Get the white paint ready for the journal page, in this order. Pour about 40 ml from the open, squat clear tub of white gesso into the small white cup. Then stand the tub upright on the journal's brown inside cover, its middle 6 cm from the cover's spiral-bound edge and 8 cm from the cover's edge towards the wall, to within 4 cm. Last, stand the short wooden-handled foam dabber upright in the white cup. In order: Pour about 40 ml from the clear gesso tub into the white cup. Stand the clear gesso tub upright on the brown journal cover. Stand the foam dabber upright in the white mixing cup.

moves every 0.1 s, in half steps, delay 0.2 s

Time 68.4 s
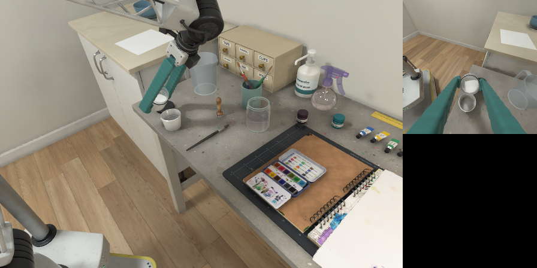C541 R438635459452579539563501578079e390499356

R516482482
R521480477
R525480474498500498500
R530480471
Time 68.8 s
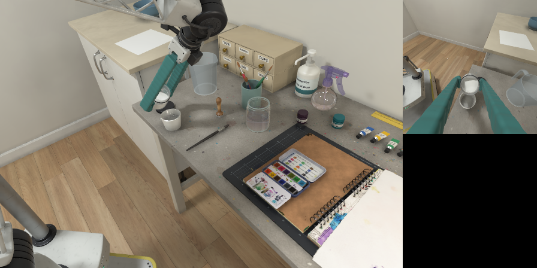C541 R441632457452579539563501578079e390499355

R536482467495498497500
R541486464495498495500
R545488463494500493500
R548488458491500490500
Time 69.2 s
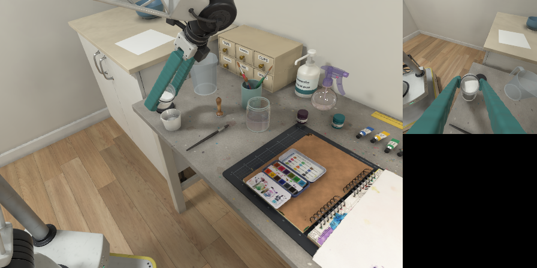C541 R447628451453580538563501578079e391499353

R551488454489500488500
R553490451486500485500
R554492451486500485500
R559490452486500483500
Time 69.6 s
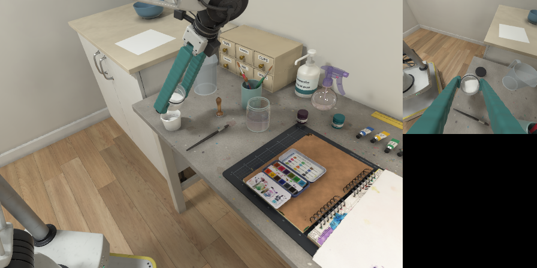C541 R457625442458584534563501578079e392499351

R563492451483500481500
R566492448483500477500
R568494448483500477500
R568494448483500477500
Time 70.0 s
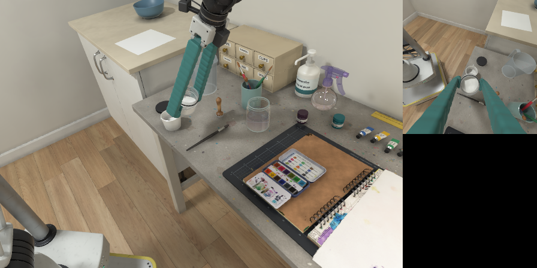C541 R470624432467591526563501577079e391498350

R570498449481498478500
R573500451480500476500
R573504451481500478500
R575504450483500479500
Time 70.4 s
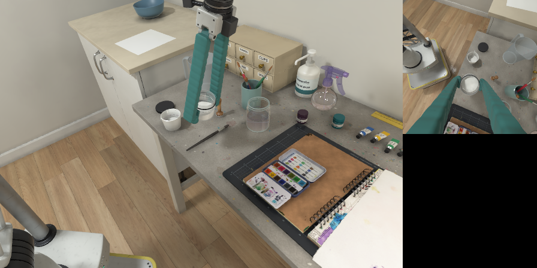C541 R484623421481597514563501578079e390498350

R579506449486500483500
R581504451489500486500
R584506452491500488500
R584504452
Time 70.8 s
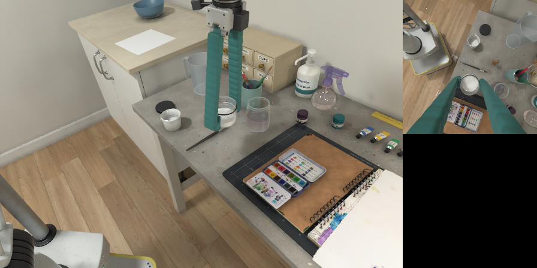C541 R500624411494600504563501577079e392499351

R584502452
R584506452
R584506456
R587508460
